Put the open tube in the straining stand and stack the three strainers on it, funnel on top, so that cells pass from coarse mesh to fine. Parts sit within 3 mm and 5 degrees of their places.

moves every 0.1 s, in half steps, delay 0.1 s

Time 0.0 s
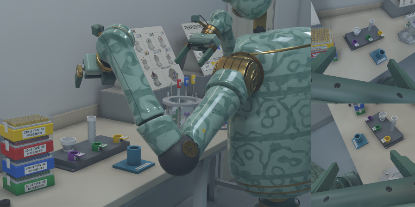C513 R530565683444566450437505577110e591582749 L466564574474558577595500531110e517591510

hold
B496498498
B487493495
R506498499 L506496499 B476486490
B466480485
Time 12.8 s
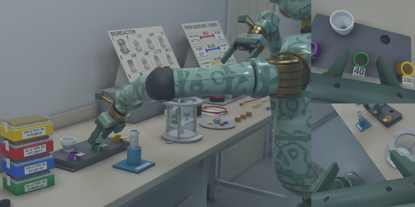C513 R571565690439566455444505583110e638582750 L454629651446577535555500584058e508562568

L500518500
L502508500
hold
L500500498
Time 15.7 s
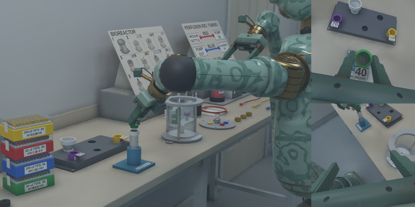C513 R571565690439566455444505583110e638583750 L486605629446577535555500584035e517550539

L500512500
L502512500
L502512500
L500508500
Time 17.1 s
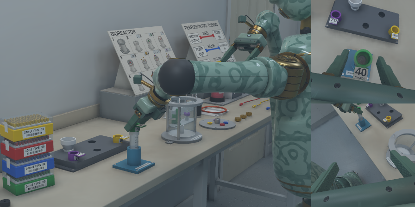C513 R571565690439566455444505583110e638583750 L485609630446577535555500584060e516552540

L453464509500500502500
L430484505
L418514498502500502500e496506509
L417538492503500504500e494514511
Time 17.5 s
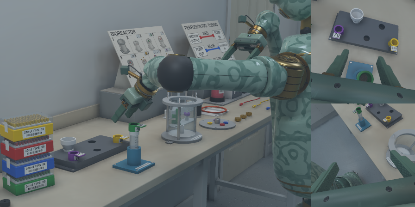C513 R571565690439566455444505583110e638583750 L473604632446576535554500584060e515550541

L418548487
L418550487503500504500
L416550488503500504500
L420548489501500504500
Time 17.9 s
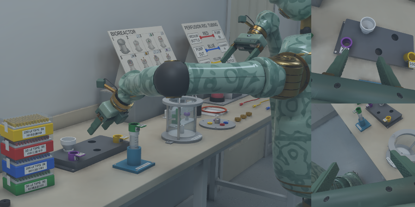C513 R571565690439566455444505583110e638583750 L454614629445575536555500584060e514554544

L431542489501500504500
L443536491
L462524493
L477514496500500502500
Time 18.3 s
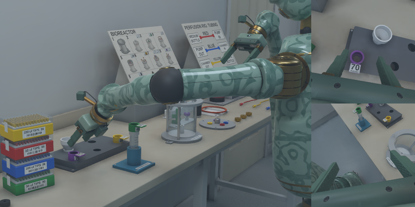C513 R571565690439566455444505583110e638583750 L440623627444574537555500584060e512560551

L489504498
hold
hold
hold
hold
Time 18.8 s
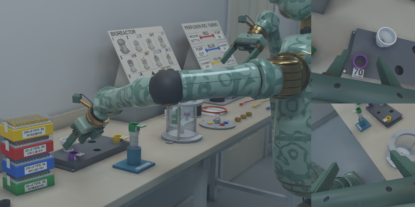C513 R571565690439566455444505583110e638583750 L438624627443573537555500584060e511561552

L500518498
L500534498
L500536498
L500530498e500510508
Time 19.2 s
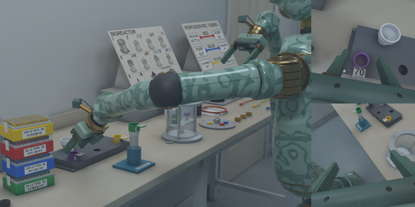C513 R571565690439566455444505583110e638583750 L438629627443574537555500584060e511563553

L500520500e501504506
L500510500e502504502
Le500502500
hold
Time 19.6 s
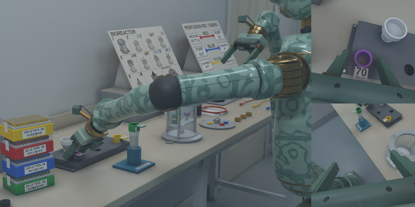C513 R571565690439566455444505583110e638582750 L437633627443573537555500584060e511565554

L502498500
L502498500500500500460
L502498500500500500460
L500498500500500500460
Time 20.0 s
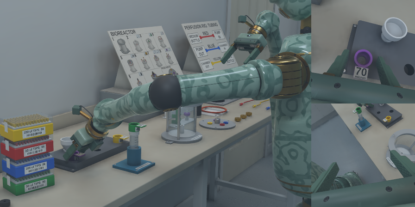C513 R571565690439566455444505583110e638582750 L438633627443573537555500584043e511565554

L500498500500500500465
hold
hold
L504474499
L510446498
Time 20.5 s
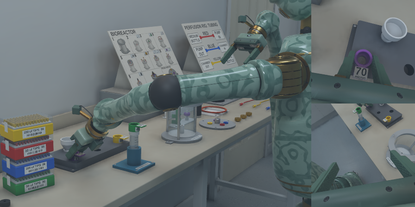C513 R571565690439566455444505583110e638583750 L438633627443573537555500584035e511565554

L533432502
L556430503
L570428503
L576426504e515464462
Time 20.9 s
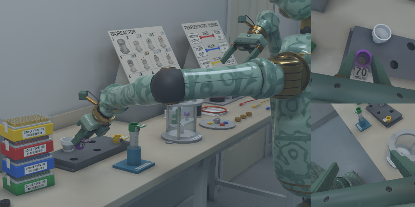C513 R571565690439566455444505583110e638583750 L444620627443573537555501584035e513558548

L580430505e516464466
L585438506e513472475
L593450506e513478475
L595462506
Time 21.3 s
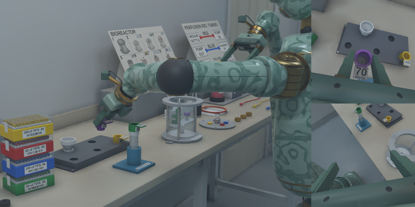C513 R571565690439565455444505583110e638582750 L462604628443573537555500584035e516551540

L589476505
L578488505
L556494503
L537500503
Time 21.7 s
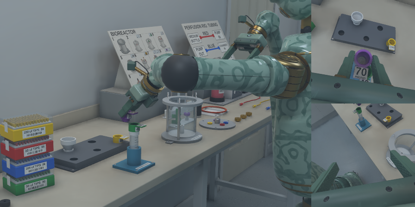C513 R571565690439566455444505583110e638582750 L481598629443573537555500584035e518549537

hold
L506500501
hold
hold
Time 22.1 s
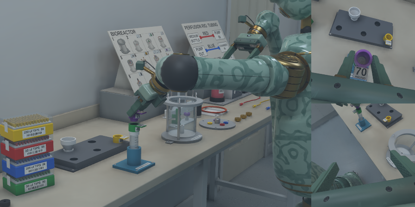C513 R571565690439566455444505583110e638582750 L486598630443573537555500584035e518549537

L500504500
L500510500
L502512500
L502512500
L502512498
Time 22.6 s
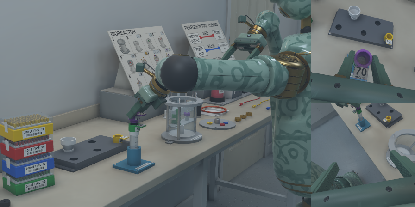C513 R571565690439566455444505583110e638582750 L486600630443573537555500584035e518550538

L500512498
L500508500
L500506500
L502506500
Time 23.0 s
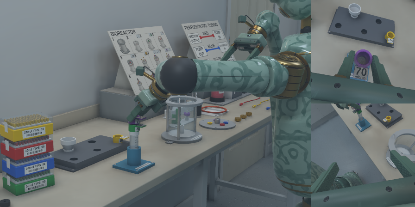C513 R571565690439566455444505583110e638582750 L486603629443573537555500584035e517551538

L502504500500500500525
hold
hold
hold
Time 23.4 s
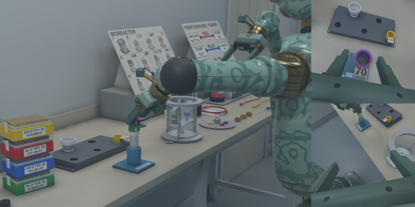C513 R571565690439566455444505583110e638582750 L486604630443573537555500584060e517551538

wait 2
L490478510
L479462527e490474522
L474476556
L471498579
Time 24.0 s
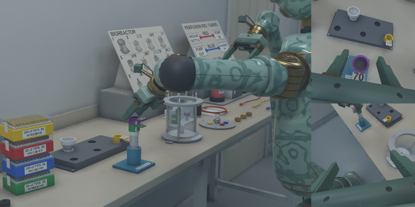C513 R571565689439566455444505583110e638582750 L483600632443573537555500584060e516549540

L470520587
L474532588
L478540584502500502500
L477548580
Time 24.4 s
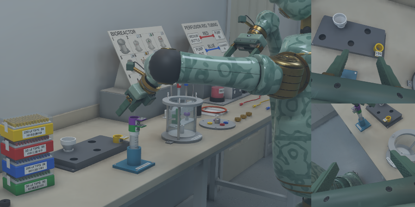C513 R571565690439566455444505583110e638582750 L477603651443574537555501584060e510549560

L478558576e493532581
L481562569
L486558556
L490552543
